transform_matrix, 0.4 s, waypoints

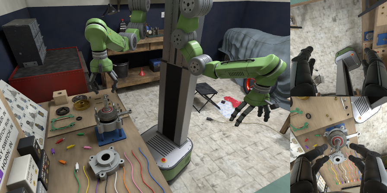R 535 59 274, 0 0 -100, -81 59 0, 55, tips 18 -35 147, 18 36 147, -18 35 147, -18 -36 147. L 115 574 157, 0 0 -100, 85 -53 0, 126, tips 18 74 147, 18 -74 147, -18 -74 147, -18 74 147. Base. Camera 864 680 645, -58 -62 -52, -73 69 -1
right matrix: -0.586 -0.811 0.000 0.535 -0.811 0.586 0.003 0.059 -0.003 0.001 -1.000 0.274; gripper: 0.055; thumb: 0.018 -0.035 0.147; index: 0.018 0.036 0.147; middle: -0.018 0.035 0.147; ring: -0.018 -0.036 0.147
left matrix: 0.525 0.851 0.002 0.115 0.851 -0.525 0.003 0.574 0.003 0.000 -1.000 0.157; gripper: 0.126; thumb: 0.018 0.074 0.147; index: 0.018 -0.074 0.147; middle: -0.018 -0.074 0.147; ring: -0.018 0.074 0.147
base: 0.000 0.000 0.000

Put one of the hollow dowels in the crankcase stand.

right matrix: -0.136 -0.991 -0.007 0.474 -0.991 0.136 -0.001 0.021 0.002 0.007 -1.000 0.248; gripper: 0.033; thumb: 0.018 -0.024 0.146; index: 0.018 0.023 0.145; middle: -0.018 0.022 0.145; ring: -0.018 -0.023 0.145
left matrix: 0.525 0.851 0.003 0.114 0.851 -0.525 0.003 0.573 0.004 0.001 -1.000 0.157
base: 0.001 0.000 0.001
